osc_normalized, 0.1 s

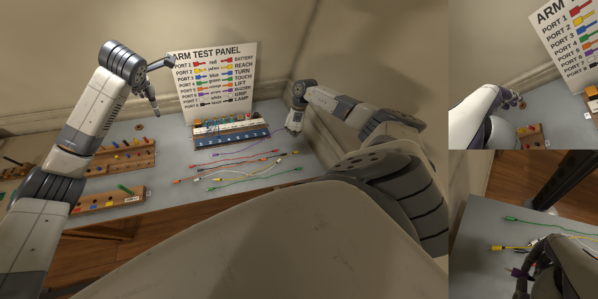R 399 -578 122, 17 -27 -95, -72 62 -31, 1, tips 18 34 106, 19 57 107, 7 44 66, -10 40 59, -21 40 53. L 625 -13 356, 0 0 -100, -100 0 0, 96, tips 15 12 123, 21 -106 124, 4 -106 125, -13 -107 122, -28 -104 102. Base. Camera 112 -32 741, 48 -25 -84, -46 -89 0

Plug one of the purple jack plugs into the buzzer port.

[0.066, 0.061, 0.095, 0.066, -0.115, -0.097, 1.00, 0.000, 0.000, 0.000, 0.000, 0.000, 0.000, 0.000, 0.000, -0.006, 0.000, 0.000, 0.000, -0.001, 0.002, -0.007, 0.000, 0.000, 0.000, 0.000, 0.000, 0.000, -1.00, 0.000, 0.000, 0.000, 0.000, 0.000, 0.000, 0.000, 0.000, 0.000, 0.000, 0.000, 0.000, 0.000, 0.000, 0.000, 0.000, 0.000, 0.000]
